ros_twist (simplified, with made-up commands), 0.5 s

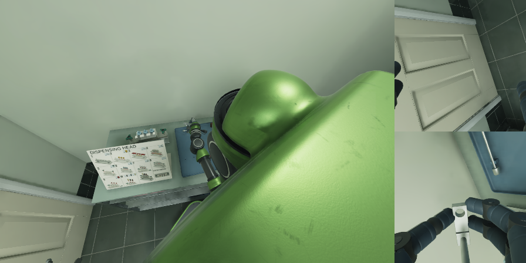R 460 -469 202, 69 -41 -60, -23 66 -72, 11, tips 0 -14 145, 12 14 146, -12 14 146. L 427 422 109, 68 18 -71, -68 -18 -71, 126, tips 0 75 145, 12 -74 147, -12 -74 147. Base. Head -52 55. Camera 76 -57 919, 35 -45 -82, -79 -61 0

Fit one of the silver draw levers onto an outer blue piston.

right_twist: {linear: {x: 0.047, y: 0.051, z: 0.026}, angular: {x: -0.17, y: 0.01, z: 0.32}}
right_gripper: {position: 0.000}
right_thumb: {thumb_x: 0.000, thumb_y: 0.000, thumb_z: 0.000}
right_index: {index_x: 0.000, index_y: 0.000, index_z: 0.000}
right_middle: {middle_x: 0.000, middle_y: 0.000, middle_z: 0.000}
left_twist: {linear: {x: 0.000, y: 0.000, z: 0.000}, angular: {x: 0.00, y: 0.00, z: 0.00}}
left_gripper: {position: 0.126}
left_thumb: {thumb_x: 0.000, thumb_y: 0.000, thumb_z: 0.000}
left_index: {index_x: 0.000, index_y: 0.000, index_z: 0.000}
left_middle: {middle_x: 0.000, middle_y: 0.000, middle_z: 0.000}
cmd_vel: {linear: {x: 0.000, y: 0.000}, angular: {z: 0.000}}
head: {pan: 0.00, tilt: 0.00}
